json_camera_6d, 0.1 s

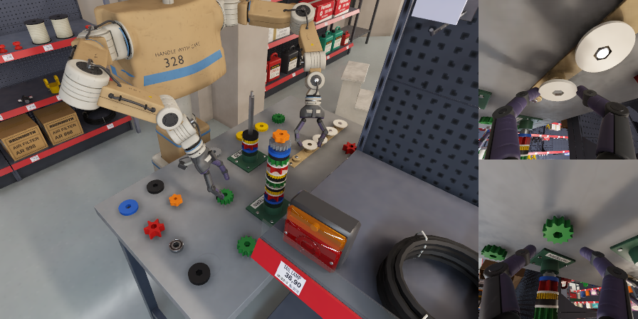R -51 83 976, 49 72 50, 16 -63 76, 69, tips 0 -43 146, 0 42 147. L 274 -63 1186, -3 98 18, 100 4 -2, 55, tips 0 36 146, 0 -36 146. Base. Camera 754, 1 -76 -65
{"right": {"position": [-0.051, 0.083, 0.976], "rotation": [-0.860, 0.288, 0.422, 0.160, -0.633, 0.758], "gripper": 0.069, "thumb": [0.000, -0.043, 0.146], "index": [0.000, 0.042, 0.147]}, "left": {"position": [0.274, -0.063, 1.186], "rotation": [0.022, -0.179, 0.984, 0.999, 0.036, -0.016], "gripper": 0.055, "thumb": [0.000, 0.036, 0.146], "index": [0.000, -0.036, 0.146]}, "base": [0.000, 0.000, 0.000]}

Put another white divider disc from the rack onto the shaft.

{"right": {"position": [-0.051, 0.083, 0.976], "rotation": [-0.860, 0.288, 0.422, 0.160, -0.632, 0.758], "gripper": 0.069, "thumb": [0.000, -0.043, 0.146], "index": [0.000, 0.043, 0.147]}, "left": {"position": [0.272, -0.079, 1.171], "rotation": [0.023, -0.180, 0.983, 0.999, 0.037, -0.017], "gripper": 0.040, "thumb": [0.000, 0.026, 0.144], "index": [0.000, -0.022, 0.144]}, "base": [0.000, 0.000, 0.000]}
